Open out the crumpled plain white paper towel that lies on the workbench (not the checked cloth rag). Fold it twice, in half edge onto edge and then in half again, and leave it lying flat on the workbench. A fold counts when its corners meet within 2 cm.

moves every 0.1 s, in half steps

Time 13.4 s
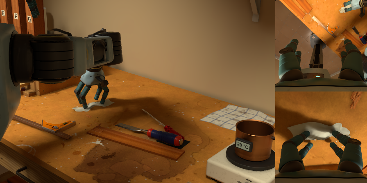C521 R459649615490599514420500440054t519464631i519535631m481532631r481469631e479577534 L408559568500600500600500506112t519566631i519434631m481434631r481566631e356524515

Rt500505500i500495500m500495500r500505500
Rt500505500i500495500m500495500r500505500
Rt500505500i500495500m500495500r500505500
Rt500505500i500495500m500495500r500505500
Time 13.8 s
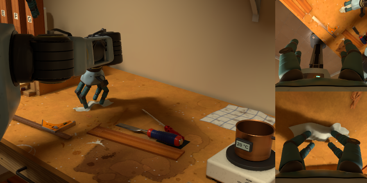C521 R459649615490599514420500440048t519468631i519532631m481526631r481474631e479577534 L408559568500600500600500506112t519566631i519434631m481434631r481566631e356524515

Rt500505500i500500499m500495500r500505500
R499504496t500505500i500501500m500495500r500505500
Rt500505500m500495500r500505500
Rt500505500m500495500r500505500
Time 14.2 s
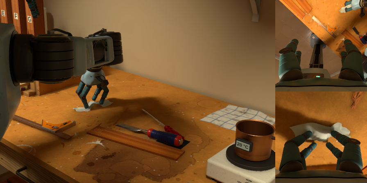C521 R460649615490599514420501440046t518470631i519532631m481521631r481480631e480577534 L408559568500600500600500506112t519566631i519434631m481434631r481566631e356524515

Rt500506500m500495500r500505500
Rm500495500r500505500
Rt500506500m500495500r500505500
Rt500506500m500495500r500505500
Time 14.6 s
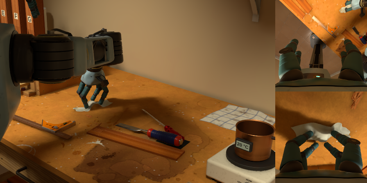C521 R460649615490599514420501440043t518473632i519533631m481515631r481486631e480577534 L408559568500600500600500506112t519566631i519434631m481434631r481566631e356524515

Rm500495500r500505500
Rt500506500m500495500r500505500
Rt500506499m500495500r500505500
Rt500507499m500495500r500505500
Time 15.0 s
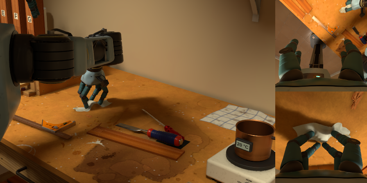C521 R460649615491599514420501440039t518477631i519533631m481509631r481491631e480577534 L408559568500600500600500506112t519566631i519434631m481434631r481566631e356524515

Rm500495500r500505500
Rt500505500m500495500r500505500
Rt500505500m500494500r500506500
Rm500493499r500507499
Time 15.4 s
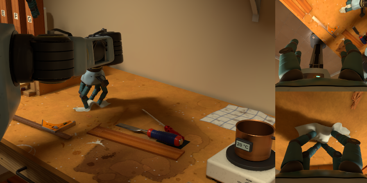C521 R460649615490599514420501440035t518481631i519533631m481507633r481494633e480577534 L408559568500600500600500506112t519566631i519434631m481434631r481566631e356524515

Rt500505500
Rt500505500r500506498
Rt500505500
Rt501501500i500499500m500495498
Rt501508496i500486497m500482491r500518491
Rt500516492i500473492m500471482r500529482
